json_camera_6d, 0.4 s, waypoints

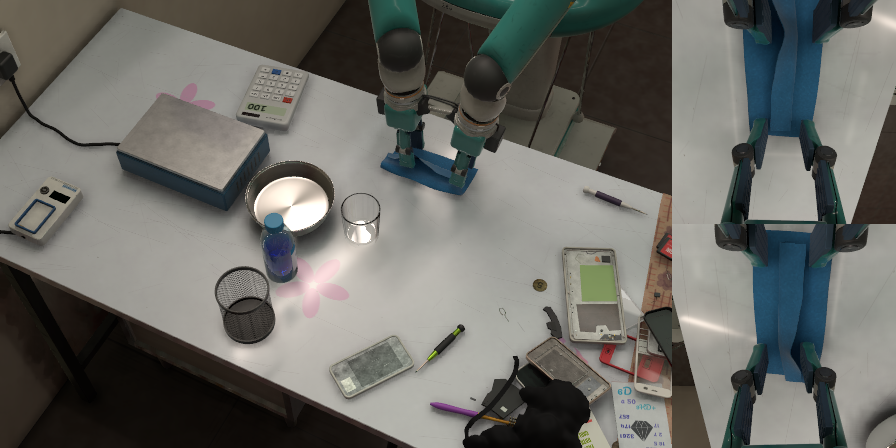R 131 -128 1651, 14 61 78, -41 75 -52, 34. L 216 -93 1621, -5 54 84, 45 -74 50, 34. Camera 1302, -5 -58 -81
{"right": {"position": [0.131, -0.128, 1.651], "rotation": [0.902, 0.244, -0.356, -0.408, 0.754, -0.516], "gripper": 0.034}, "left": {"position": [0.216, -0.093, 1.621], "rotation": [-0.891, -0.404, 0.208, 0.452, -0.738, 0.501], "gripper": 0.034}}

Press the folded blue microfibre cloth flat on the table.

{"right": {"position": [0.134, -0.130, 1.655], "rotation": [0.902, 0.244, -0.356, -0.408, 0.754, -0.516], "gripper": 0.014}, "left": {"position": [0.216, -0.093, 1.621], "rotation": [-0.891, -0.404, 0.208, 0.452, -0.738, 0.501], "gripper": 0.034}}
